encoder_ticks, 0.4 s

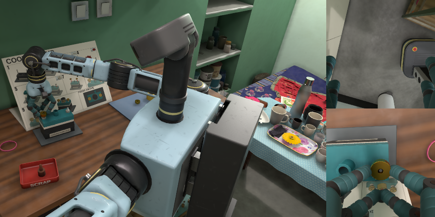R joints 85 7 -71 38 -108 97 148, 626 -122 117, 0 0 -100, 49 87 0, 19, tips 18 -17 131, 19 18 130, -19 6 129, -19 -6 129. L joints 31 119 -26 111 -64 88 -83, 337 471 221, 0 0 -100, 0 -100 0, 112, tips 19 66 131, 19 -66 131, -19 -66 131, -19 66 131. Torso joints 634. Base. Camera -160 576 811, 32 -78 -55, -89 -44 11
3018,2130,1237,2481,824,3153,3736,19,18,-17,131,19,18,130,-19,6,129,-19,-6,129,2397,3405,1748,3315,1320,3046,1099,112,19,66,131,19,-66,131,-19,-66,131,-19,66,131,634,0,0,2048

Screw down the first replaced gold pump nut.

3015,2136,1244,2493,817,3161,3824,4,19,-6,127,21,4,125,-19,-6,123,-19,6,123,2398,3405,1748,3315,1320,3047,1098,112,19,66,131,19,-66,131,-19,-66,131,-19,66,131,634,0,0,2048
